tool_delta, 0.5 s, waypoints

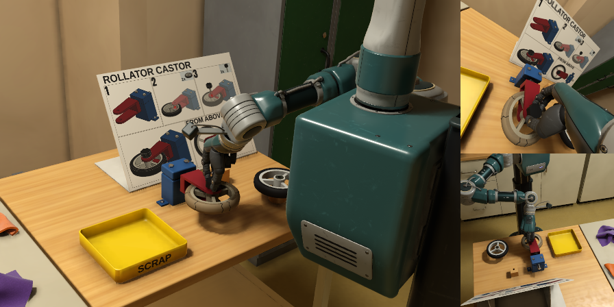R -2 608 1111, 1 100 0, -34 0 94, 22, tips 24 29 123, 23 69 125, 4 64 124, -10 40 61, -21 40 55. Base. Camera 1538, 2 44 90, 100 -5 0

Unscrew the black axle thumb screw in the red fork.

R502499500500500388487t492533485i498479493m501486494r500501496l500501496 B500500500
